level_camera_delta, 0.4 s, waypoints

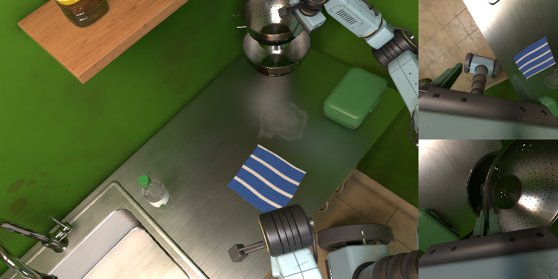R 165 759 819, -19 94 28, -48 -34 81, 6. L 37 724 124, 0 100 0, -1 0 100, 110. Camera 1910, -14 86 50, 99 16 0

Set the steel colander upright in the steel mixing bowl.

R502577503502500499494 L500500500
